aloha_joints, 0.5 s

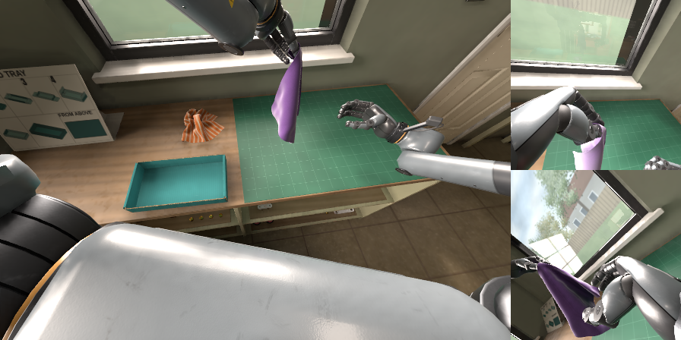R joints 67 79 -108 94 45 57 119, 569 -201 1040, -21 98 -3, 98 21 4, 44, tips 17 16 124, 26 76 125, 6 77 124, -15 77 121. L joints 153 44 -147 117 79 -12 151, 616 -5 1188, 16 -65 -74, -88 -43 19, 0, tips 15 -38 124, 24 -50 125, 6 -50 124, -13 -47 121. Torso joints 678. Base. Head 10 60. Camera 116 11 1415, 49 9 -87, 17 -98 0
[2.664, 0.770, -2.564, 2.042, 1.375, -0.214, 2.630, 0.00, 0.015, -0.038, 0.124, 0.024, -0.050, 0.125, 0.006, -0.050, 0.124, -0.013, -0.047, 0.121, 1.176, 1.382, -1.879, 1.646, 0.778, 0.986, 2.070, 0.46, 0.017, 0.016, 0.124, 0.026, 0.076, 0.125, 0.006, 0.077, 0.124, -0.015, 0.077, 0.121, 0.678, 0.000, 0.000, 0.000, 0.175, 1.048]

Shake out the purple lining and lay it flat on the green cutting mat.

[2.642, 0.803, -2.533, 2.044, 1.295, -0.271, 2.701, 0.00, 0.018, -0.056, 0.118, 0.023, -0.040, 0.121, 0.006, -0.047, 0.123, -0.012, -0.047, 0.121, 1.176, 1.382, -1.880, 1.646, 0.778, 0.987, 2.070, 0.46, 0.017, 0.016, 0.124, 0.026, 0.077, 0.125, 0.006, 0.077, 0.124, -0.015, 0.076, 0.121, 0.678, 0.000, 0.000, 0.000, 0.172, 1.046]
